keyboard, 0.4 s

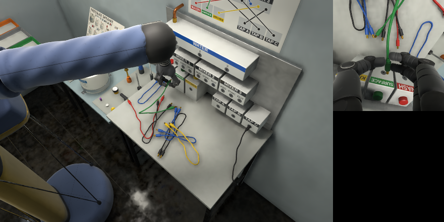R -54 1017 952, 4 100 7, -88 0 48, 7, tips 0 -17 159, 15 9 161, -15 15 161. Base. Camera 1961, -5 80 60, 100 6 0

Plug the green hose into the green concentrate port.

> d7 f39 w21 k2 e9 j2 x7
